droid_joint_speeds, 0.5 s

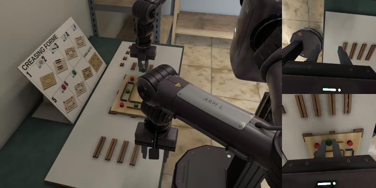R joints 94 30 -110 95 -72 2 65, 481 -121 82, 0 0 -100, -100 1 0, 17. L joints 110 87 -117 126 -84 -3 39, 340 359 129, 0 0 -100, 100 0 0, 50. Torso joints 782. Base. Camera 295 738 733, 16 -72 -68, -98 -22 0

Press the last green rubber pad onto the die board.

[-0.06, -0.20, 0.00, -0.03, 0.03, -0.04, 0.17, 1.00, 0.00, 0.00, 0.00, 0.00, 0.00, 0.00, 0.01, 0.54, -0.001, 0.000, 0.000, 0.000]
